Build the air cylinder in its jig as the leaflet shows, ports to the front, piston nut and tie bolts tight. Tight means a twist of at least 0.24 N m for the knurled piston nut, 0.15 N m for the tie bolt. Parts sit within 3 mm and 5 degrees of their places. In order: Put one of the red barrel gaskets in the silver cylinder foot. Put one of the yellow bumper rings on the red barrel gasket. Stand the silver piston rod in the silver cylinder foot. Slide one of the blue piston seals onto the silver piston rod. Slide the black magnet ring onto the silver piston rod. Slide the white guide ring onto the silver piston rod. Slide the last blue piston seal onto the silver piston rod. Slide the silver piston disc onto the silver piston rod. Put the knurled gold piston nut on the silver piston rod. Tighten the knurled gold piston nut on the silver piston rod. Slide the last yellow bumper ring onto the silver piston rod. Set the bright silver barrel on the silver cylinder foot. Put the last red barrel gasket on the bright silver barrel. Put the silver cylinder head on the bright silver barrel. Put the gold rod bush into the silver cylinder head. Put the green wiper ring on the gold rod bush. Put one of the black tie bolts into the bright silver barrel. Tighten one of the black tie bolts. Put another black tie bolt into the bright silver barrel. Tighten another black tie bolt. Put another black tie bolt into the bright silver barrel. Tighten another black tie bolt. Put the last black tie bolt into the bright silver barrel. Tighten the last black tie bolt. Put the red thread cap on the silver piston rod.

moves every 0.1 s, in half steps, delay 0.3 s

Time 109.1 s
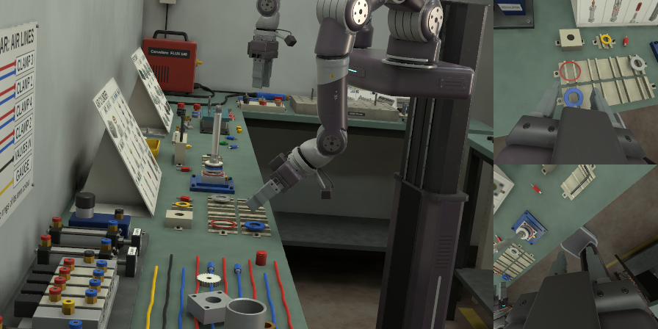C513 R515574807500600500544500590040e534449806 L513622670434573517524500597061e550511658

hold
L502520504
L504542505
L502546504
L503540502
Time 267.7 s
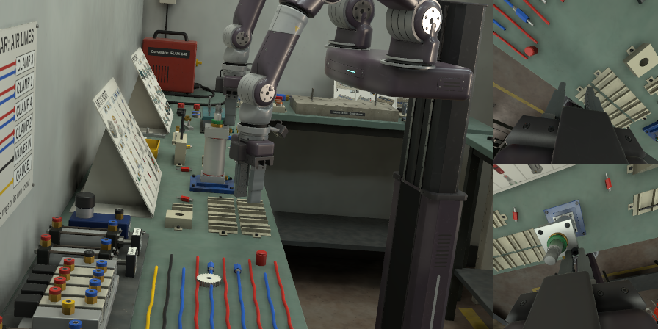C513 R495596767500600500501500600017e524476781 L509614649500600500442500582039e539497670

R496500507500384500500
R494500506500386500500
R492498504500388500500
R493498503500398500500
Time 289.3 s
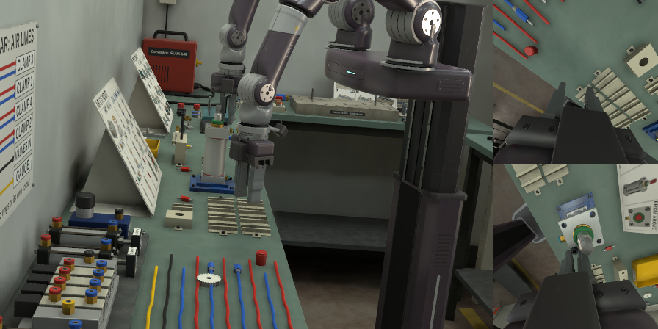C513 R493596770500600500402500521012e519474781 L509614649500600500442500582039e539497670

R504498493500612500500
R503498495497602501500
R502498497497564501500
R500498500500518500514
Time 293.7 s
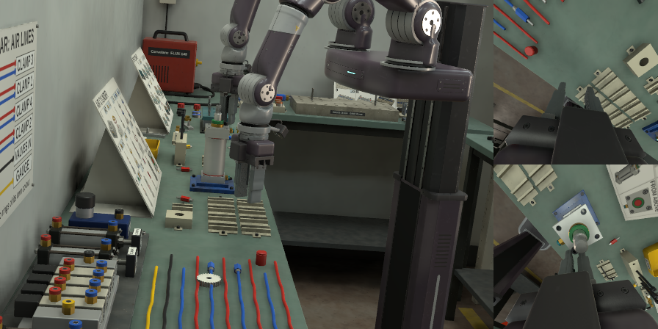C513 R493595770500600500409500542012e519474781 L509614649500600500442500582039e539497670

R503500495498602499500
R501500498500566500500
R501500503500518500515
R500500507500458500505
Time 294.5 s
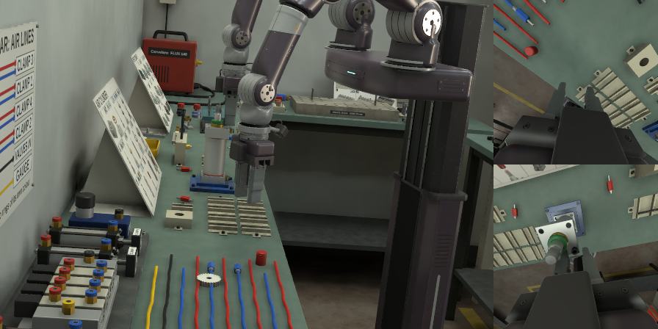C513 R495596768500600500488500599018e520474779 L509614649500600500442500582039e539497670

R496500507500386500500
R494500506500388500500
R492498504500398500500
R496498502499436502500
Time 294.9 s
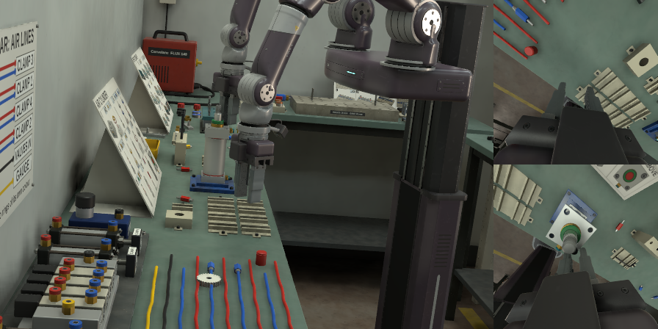C513 R493595770500600500416500554017e519474781 L509614649500600500442500582039e539497670

R499498502499484502483
R504496501500542500500
R510496499500592500500
R511498498500612500500
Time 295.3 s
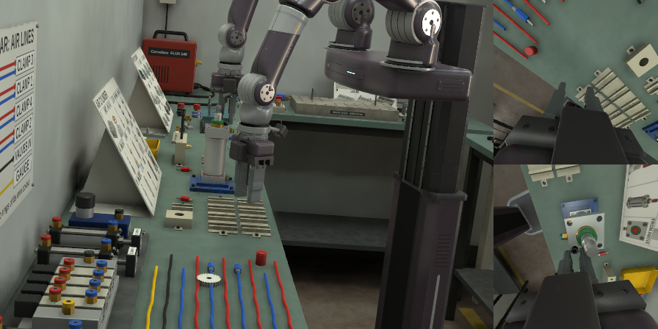C513 R492596770500600500401500487017e518474781 L509614649500600500442500582039e539497670

R509498497500614500500
R508498496500614500500
R506496494500614500500
R504496493498612499500
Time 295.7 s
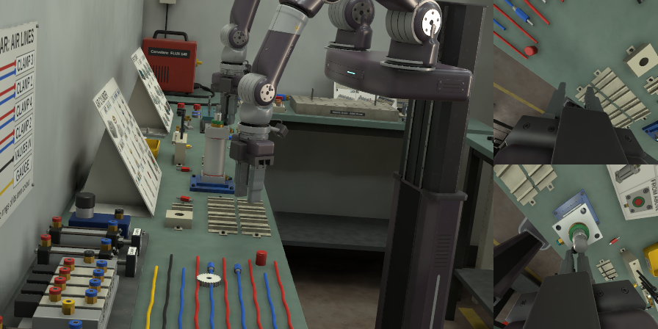C513 R493596770500600500409500542011e519474781 L509614649500600500442500582039e539497670

R502496494497602501500
R502498497499564502500
R502498501499526502500
hold
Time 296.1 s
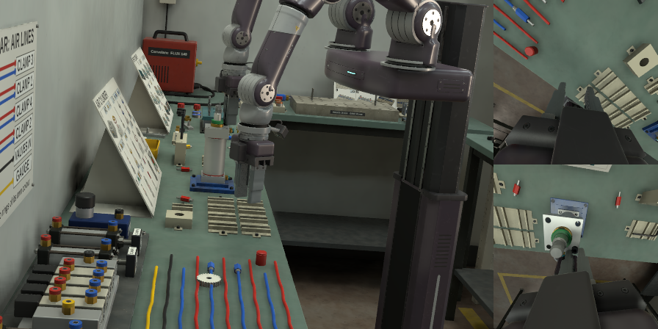C513 R495595768500600501474500597011e519474779 L509614649500600500442500582039e539497670

R499498504500502500500
hold
hold
R497498508500452500514
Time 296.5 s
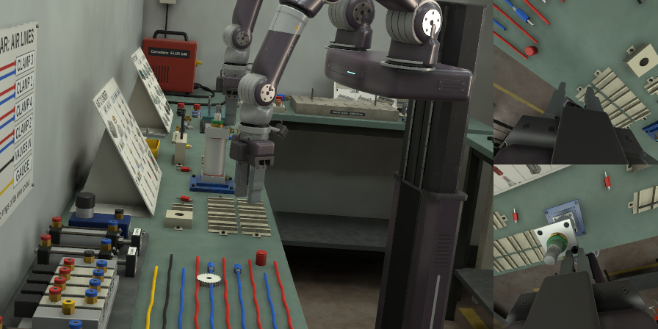C513 R495596767500600500504500600011e520474779 L509614649500600500442500582039e539497670

R495498511500406500507
R492498509500392500500
R494500506500392500500
R497500505500394500500
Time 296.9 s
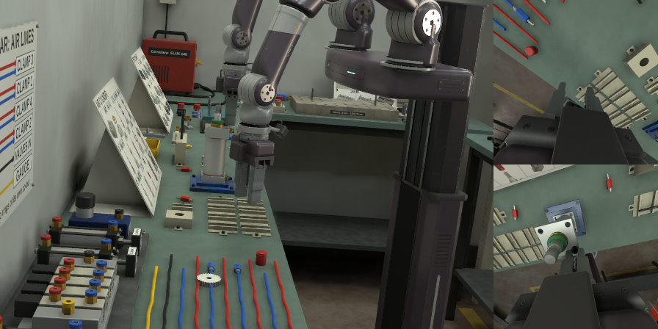C513 R495596768500600500490500599012e519474779 L509614649500600500442500582039e539497670

R497500505501398503500
R497498505501410503500
R498498503500426500500
R501500503500454500500
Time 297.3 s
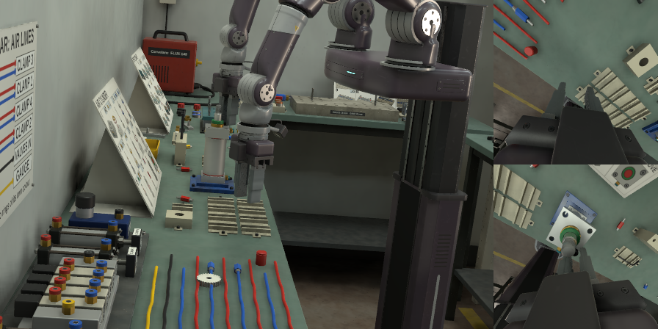C513 R493596769501600500420501560018e519474780 L509614649500600500442500582039e539497670

R501500503500486500482
R503498502500526500500
R504496501500554500500
R503496499500540500500
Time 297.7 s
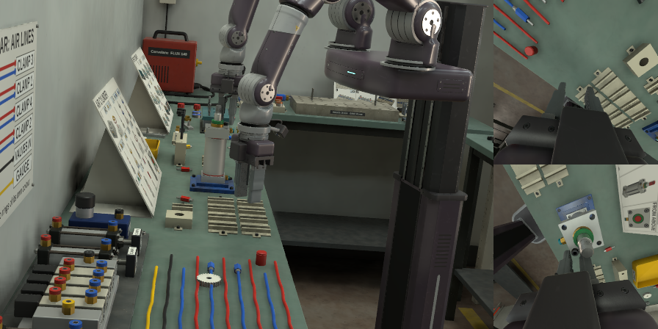C513 R492596769500600500400500508018e518474780 L509614649500600500442500582039e539497670

R502496501500514500500
hold
hold
hold
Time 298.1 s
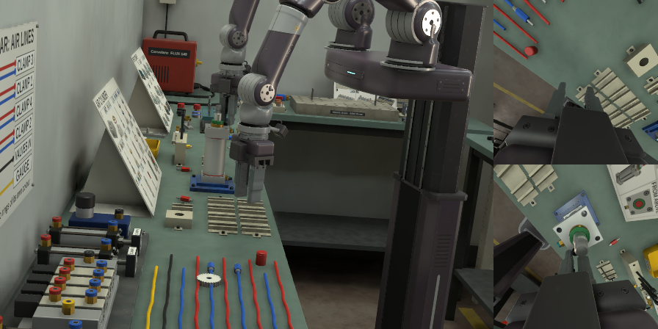C513 R493596769500600500406500533012e518474780 L509614649500600500442500582039e539497670

hold
R503496499499540502500
R506496499499572502500
R503496499500550500500
R502496501500516500500
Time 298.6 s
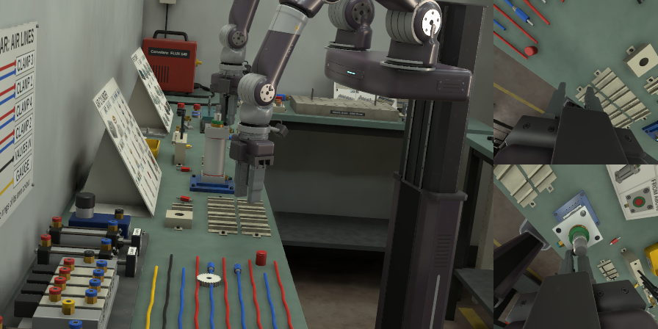C513 R493596769500600500407500538012e518474780 L509614649500600500442500582039e539497670

hold
hold
R503496499499538502500
R504496498499572502500
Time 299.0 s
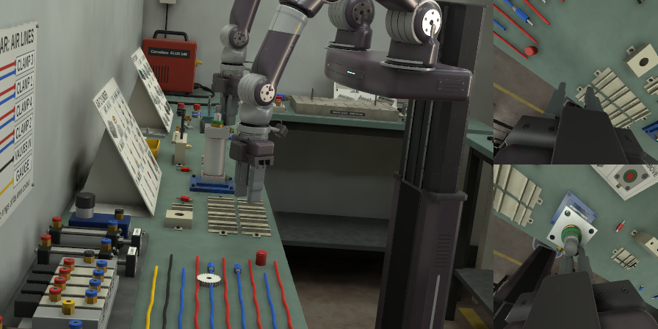C513 R493596769500600500423500564012e519474780 L509614649500600500442500582039e539497670

R503496499500550500500
R502496501498516499500
hold
hold
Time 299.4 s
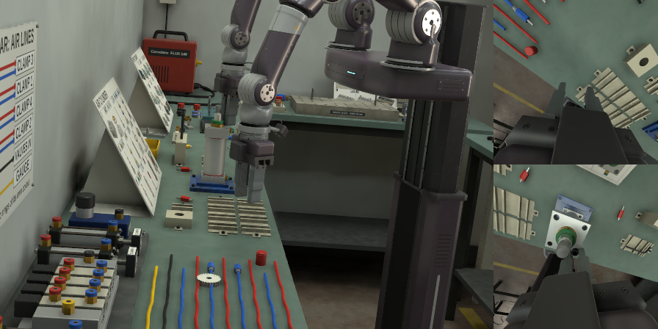C513 R494596768500600500449500586012e519474780 L509614649500600500442500582039e539497670

R502496501500538500500
R503496499500570500500
R503496499500550500500
R502496501499518502500
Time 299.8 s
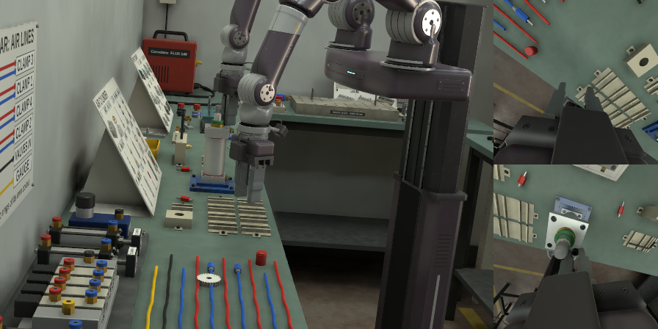C513 R494596768500600500461500592012e519474780 L509614649500600500442500582039e539497670

hold
hold
R501496506502450501514
R499496509502402501506
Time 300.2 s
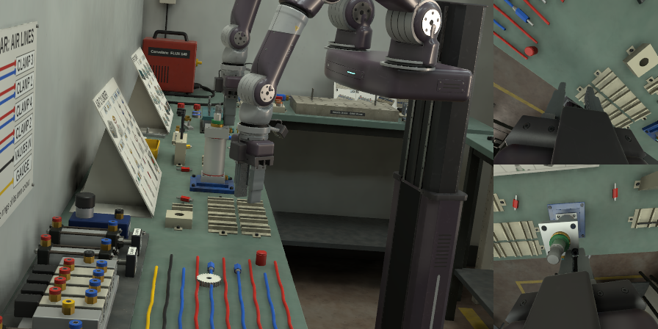C513 R494596768500600499482501598012e519474779 L509614649500600500442500582039e539497670

R497498508500388500500
R496500507500386500500
R497500505500388500500
R499500504500398500500
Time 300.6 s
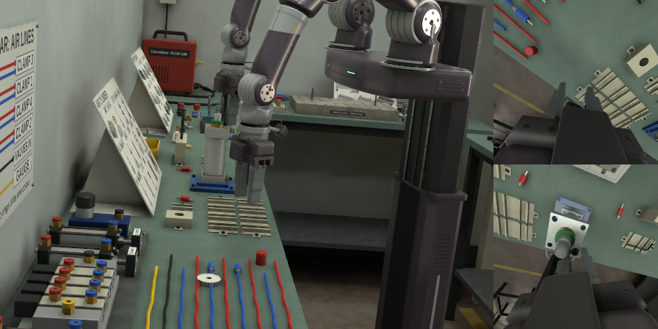C513 R493595769500600500439500579018e519474780 L509614649500600500442500582039e539497670

R501500503500436500500
R502498501502480501482
R502498501502524501500
R504498501500552500500
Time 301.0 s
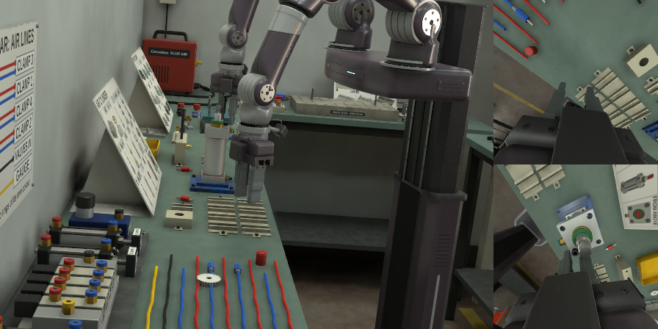C513 R492596769500600500401500512018e518474780 L509614649500600500442500582039e539497670

R504498501498540499500
hold
R502498501500502500500
hold
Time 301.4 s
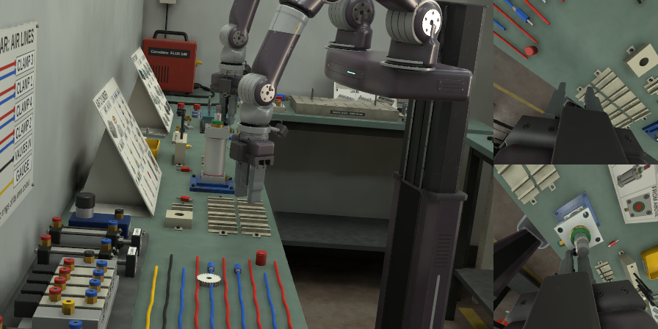C513 R493596769500600500405500532012e518474780 L509614649500600500442500582039e539497670

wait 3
R502500501
hold
hold
R504502501499540502500
R506502499499572502500
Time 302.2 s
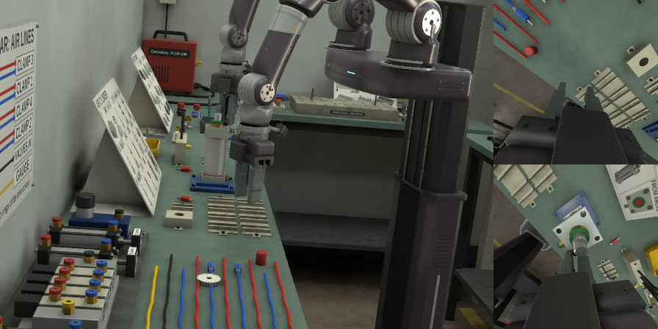C513 R493596769500600500406500533012e518474780 L509614649500600500442500582039e539497670

R504502501500550500500
R502502501501518498500
hold
hold
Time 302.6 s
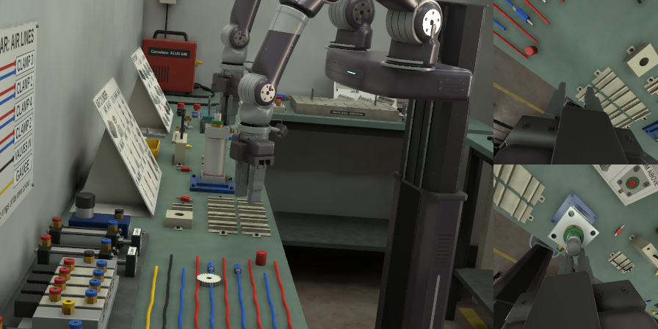C513 R493596769499600500422500563012e519474780 L509614649500600500442500582039e539497670

R503502499499538502500
R506502499499570502500
R504500501500550500500
hold
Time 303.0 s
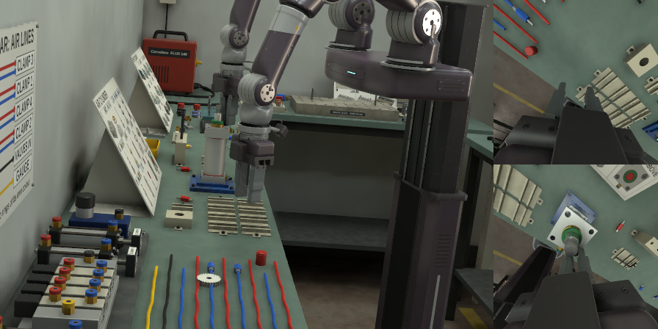C513 R493596769500600500426500567012e519474780 L509614649500600500442500582039e539497670

hold
hold
hold
R502500501498540499500
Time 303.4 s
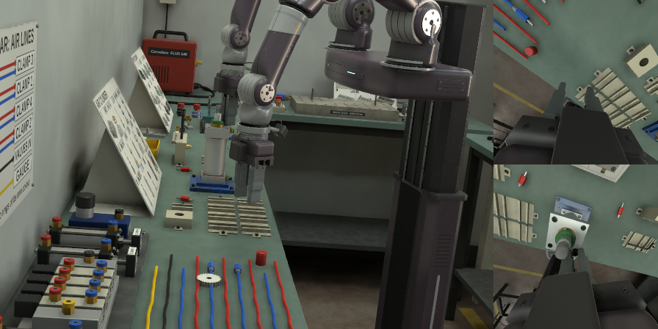C513 R494596768500600500449500586011e519474779 L509614649500600500442500582039e539497670

R503500499498572499500
R503500499500552500500
hold
hold
R501500503500502500500
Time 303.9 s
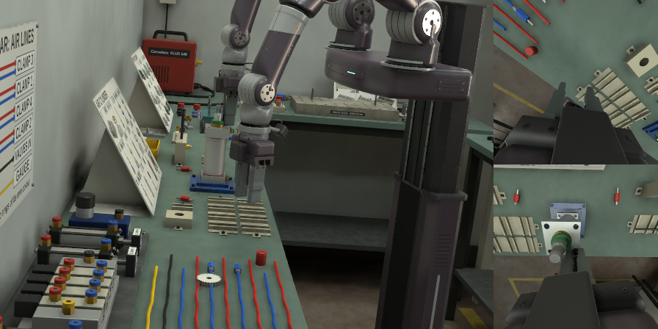C513 R494596768500600500480500598011e519474779 L509614649500600500442500582039e539497670

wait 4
R501502503
R499502504
hold
hold
hold
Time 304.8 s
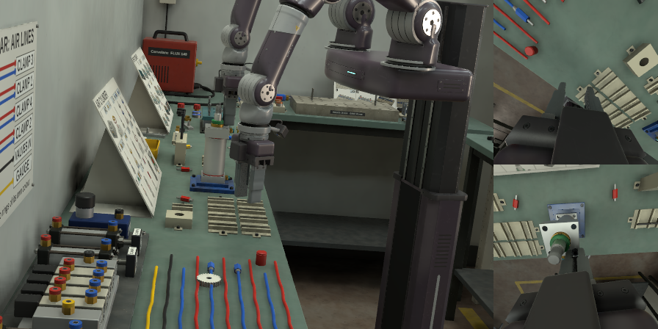C513 R494596768500600500481500598011e519474779 L509614649500600500442500582039e539497670

hold
R500502507500452500514
R499502509500402500507
R496502509500388500500
R497498508500388500500
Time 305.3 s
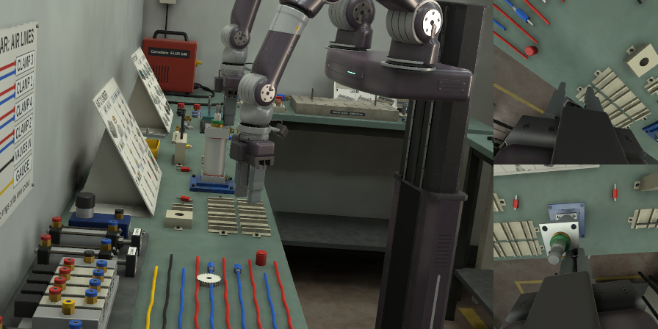C513 R494596768500600500467500594022e519474780 L509614649500600500442500582039e539497670

R498498506500388500500
R498498503501398503500
R499498502501436503500
R501498503500480500482
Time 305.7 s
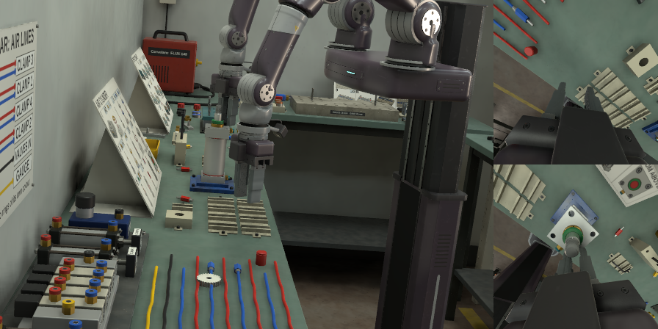C513 R493596769501600500407501536018e518475780 L509614649500600500442500582039e539497670

R503500502500524500500
R504500501500554500500
R503500502500540500500
R502500501500514500500
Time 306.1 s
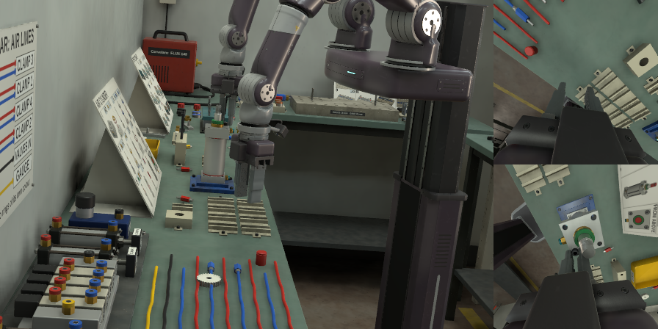C513 R492596769500600500401500511012e518475780 L509614649500600500442500582039e539497670

hold
hold
hold
hold
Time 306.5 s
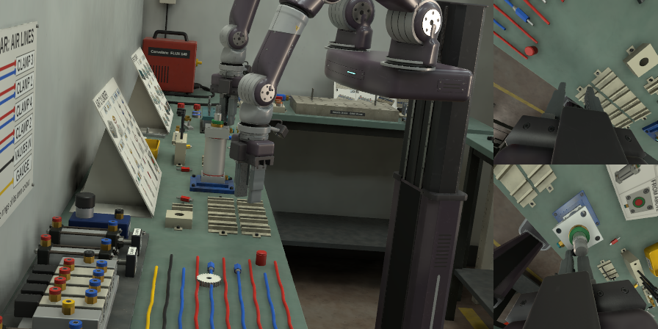C513 R493596769500600500406500533012e518475780 L509614649500600500442500582039e539497670

R502500501500540500500
R504500501500572500500
R502498501499552502500
R501498503
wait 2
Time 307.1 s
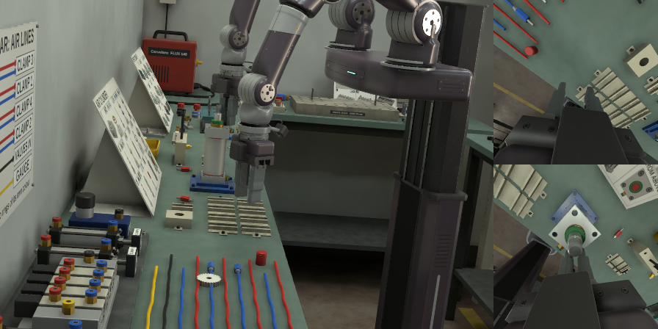C513 R493596769500600500421500561013e518474780 L509614649500600500442500582039e539497670

R498498503500466500514
R497498505500432500505
R497498505500424500500
R498500503500430500500
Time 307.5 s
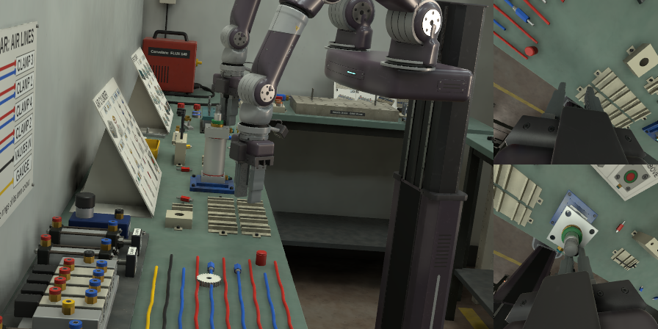C513 R493596769500600500420500560012e518474780 L509614649500600500442500582039e539497670

R501500503500454500500
R502498501500490500483
R504498501500544500500
R506498499499592502500
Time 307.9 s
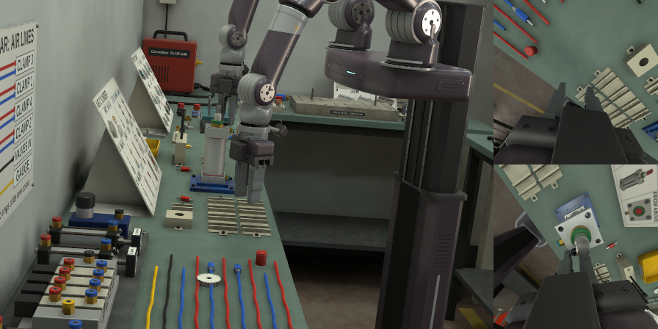C513 R492596769500600500401500515017e518475780 L509614649500600500442500582039e539497670

R506498499499612502500
R506498499500614500500
R502498497500612500500
R502498497500602500500
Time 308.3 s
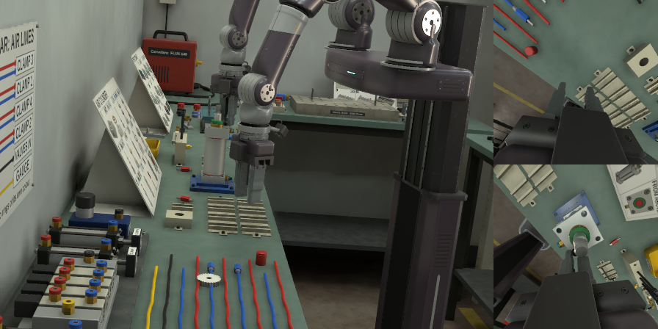C513 R493596769500600500409500542012e518475780 L509614649500600500442500582039e539497670

R500498500500564500500
R501498503500526500500
hold
R502498504499502502500
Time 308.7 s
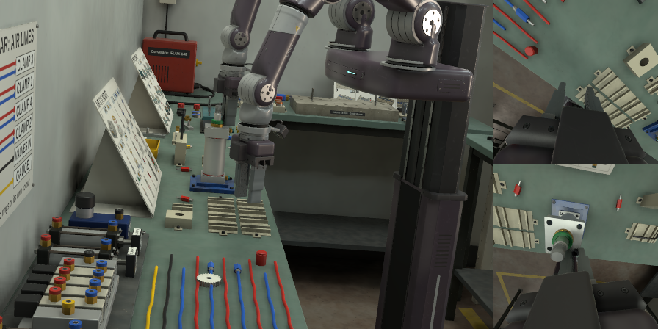C513 R494596768500600500476500597012e519475779 L509614649500600500442500582039e539497670

hold
hold
hold
hold
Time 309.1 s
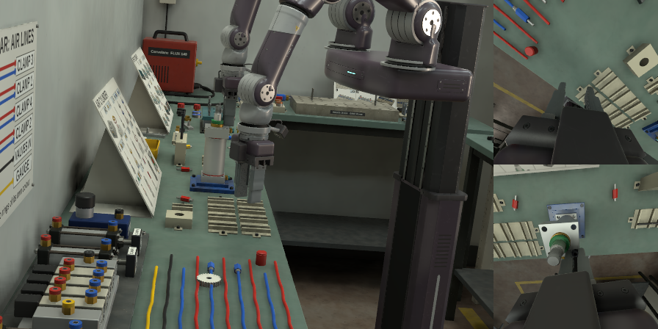C513 R494596768500600500482500598012e519474779 L509614649500600500442500582039e539497670

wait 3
R502498504500500500514
R502498504500500500508
hold
hold
R502482501
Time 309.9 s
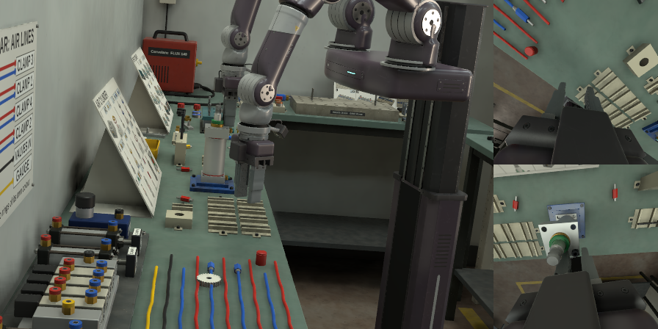C513 R494596768500600500483500598026e519474779 L509614649500600500442500582039e539497670

R502448501
R496426509
R486428532501506498500
R471448555501512498505
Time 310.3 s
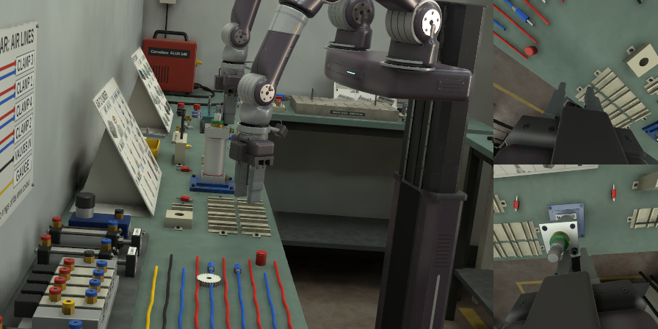C513 R494593768500600500483500598020e519473780 L509614649500600500442500582039e539497670

R456484576501514498500
R449512591500516500500
R450522596500518500500
R453524596502516501500
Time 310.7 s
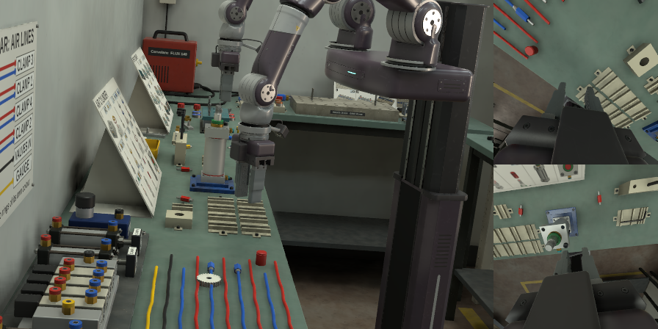C513 R489580776500600500488500599025e524463786 L509614649500600500442500582039e539497670

R452524593502516501500
R449524591502516501503
R448526593502516501500
R446526591502516501500
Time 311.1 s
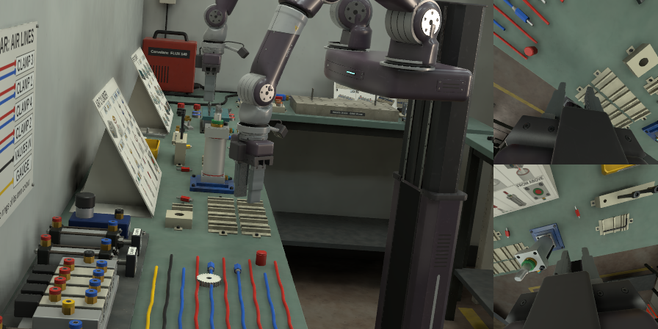C513 R477585796500600499501501600025e516468798 L509614649500600500442500582039e539497670

R449524591502516501500
R452520586502516501500
R459516576502514501500
R471510558503510502504
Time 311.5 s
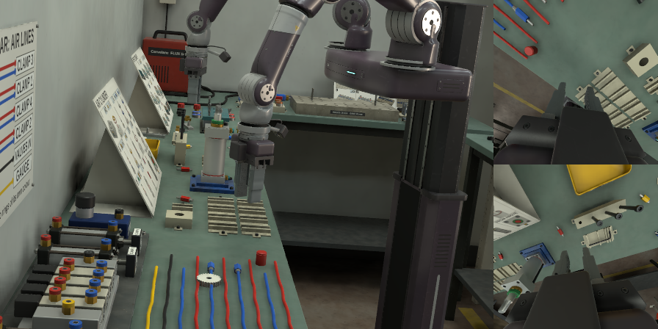C513 R465591816501600499513501599028e509477810 L509614649500600500442500582039e539497670

R488504528
R500500507502502501497
hold
hold
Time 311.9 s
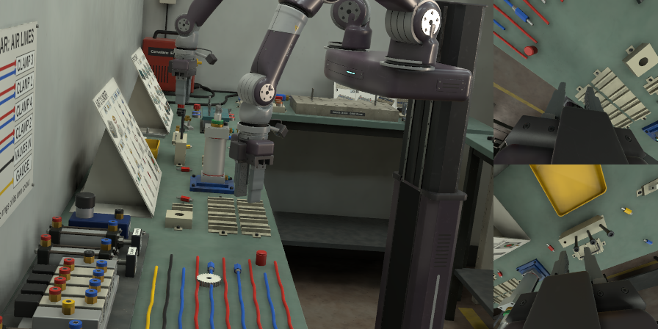C513 R457594830500600500522500598032e504486819 L509614650500600500442500582039e539497670

hold
hold
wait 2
R504498498
R502496497
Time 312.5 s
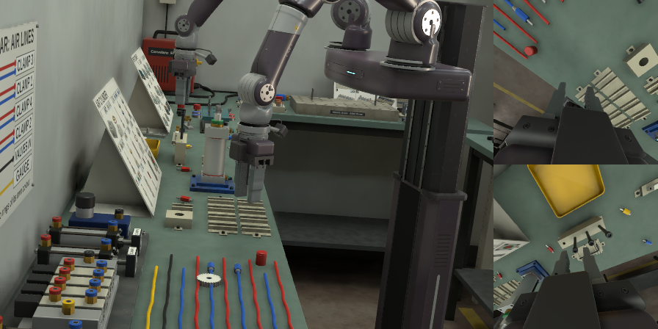C513 R457594830500600500523500597029e504487820 L509614649500600500442500582039e539497670

hold
R503498499
hold
R502502501
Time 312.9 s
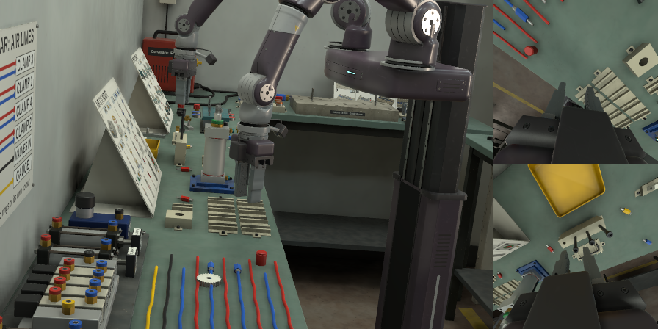C513 R457594830500600500523500597029e504486819 L509614649500600500442500582039e539497670

R503522499
R506546499
R503544499
R502528501
hold
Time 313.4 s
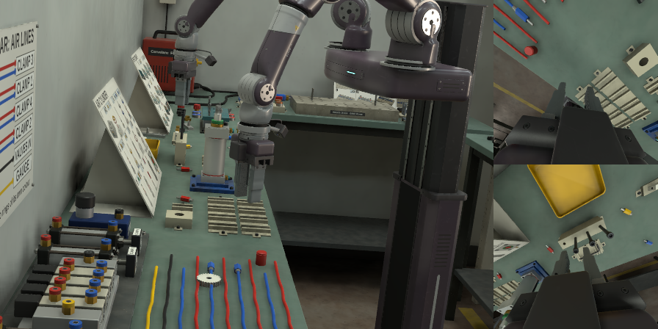C513 R457596830500600500523500597029e504488820 L509614649500600500442500582039e539497670

R504500501
hold
R503498499499500502471
hold
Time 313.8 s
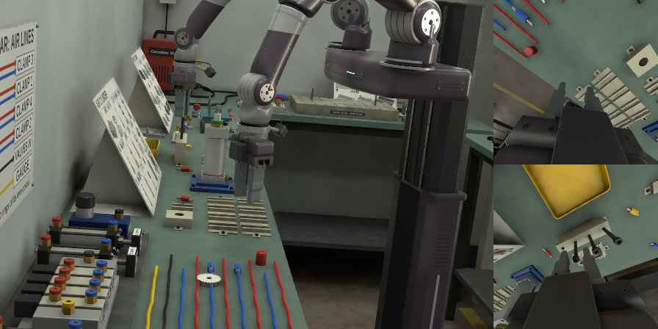C513 R457603830500600500523500597029e502493820 L509614649500600500442500582039e539497670

hold
hold
hold
hold
